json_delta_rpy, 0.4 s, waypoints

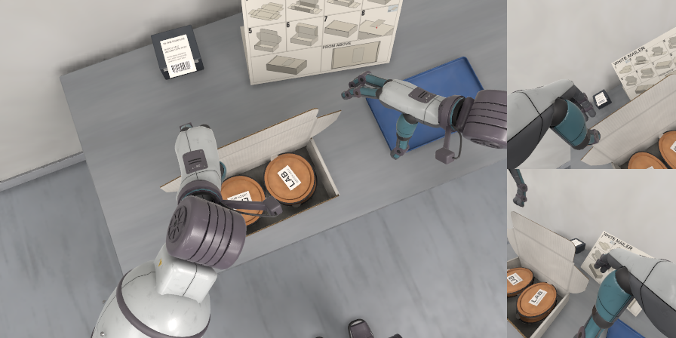R 767 -149 265, -1 29 -96, 97 23 6, 119, tips 22 -26 145, 30 141 147, 6 142 148. L 809 210 360, 13 -2 -99, -99 6 -13, 31, tips 21 -33 154, 30 -84 155, 6 -84 154. Base. Camera 635 189 1079, 17 -7 -98, -39 -92 0

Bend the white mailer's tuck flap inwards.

{"right": {"position": {"x": 57.4, "y": 19.7, "z": 1.0}, "rotation": {"roll": 2.3, "pitch": 3.8, "yaw": -12.4}, "thumb": {"thumb_x": 0.0, "thumb_y": 0.1, "thumb_z": 0.1}, "middle": {"middle_x": 0.0, "middle_y": 0.0, "middle_z": 0.1}}, "left": {"position": {"x": 17.5, "y": -32.2, "z": -21.4}, "rotation": {"roll": 0.4, "pitch": 1.5, "yaw": 4.6}, "thumb": {"thumb_x": 0.6, "thumb_y": 0.1, "thumb_z": 0.3}, "index": {"index_x": 0.0, "index_y": -0.2, "index_z": 0.1}, "middle": {"middle_x": 0.0, "middle_y": -0.7, "middle_z": 0.5}}, "base": {"forward": -0.1, "left": 0.1, "turn_left": 0.0}}
